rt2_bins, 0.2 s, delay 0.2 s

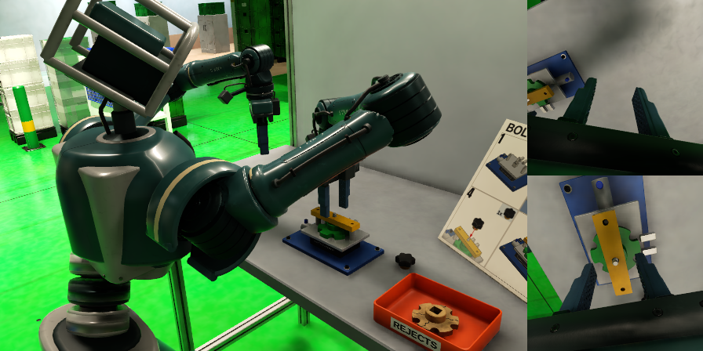R 407 -143 108, 0 0 -100, 100 0 0, 50. L 398 79 203, 0 0 -100, 56 83 0, 47. Base. Camera -275 -760 555, 58 73 -37, 76 -64 -6

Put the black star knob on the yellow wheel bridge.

0 129 125 131 128 128 137 139 128 128 128 128 128 128 147 128 128 128
